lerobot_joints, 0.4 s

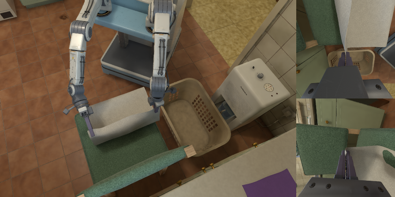R joints -14 77 53 -58 -36 -47, 1004 116 645, 68 68 -27, -19 -19 -96, 2. L joints 19 43 83 -3 50 -63, 771 365 663, 5 6 -100, -70 -71 -8, 2. Torso joints 429. Camera 1167 431 1606, -42 -12 -90, -36 93 4
{"right_j1.pos": -13.6, "right_j2.pos": 76.7, "right_j3.pos": 52.9, "right_j4.pos": -57.8, "right_j5.pos": -36.3, "right_j6.pos": -47.3, "right_grip.pos": 2, "left_j1.pos": 19.2, "left_j2.pos": 42.6, "left_j3.pos": 83.0, "left_j4.pos": -2.6, "left_j5.pos": 50.5, "left_j6.pos": -62.5, "left_grip.pos": 2, "t1.pos": 429.2}

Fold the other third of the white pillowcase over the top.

{"right_j1.pos": -10.0, "right_j2.pos": 70.0, "right_j3.pos": 74.9, "right_j4.pos": -50.5, "right_j5.pos": -44.4, "right_j6.pos": -62.0, "right_grip.pos": 0, "left_j1.pos": 12.0, "left_j2.pos": 33.5, "left_j3.pos": 113.8, "left_j4.pos": -24.5, "left_j5.pos": 21.3, "left_j6.pos": -34.9, "left_grip.pos": 0, "t1.pos": 429.1}
